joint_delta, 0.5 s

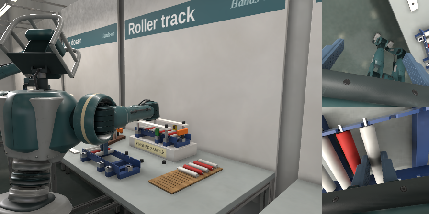R joints 89 17 -98 97 -92 82 -70, 423 -11 61, 1 0 -100, -49 -87 0, 21. L joints 147 68 -115 104 117 -112 53, 362 361 338, 0 -1 -100, 29 -96 1, 110. Torso joints 404. Base. Camera -658 -664 468, 95 29 -13, 29 -96 1

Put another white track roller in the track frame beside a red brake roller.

R498500498500497498500515 B500500500
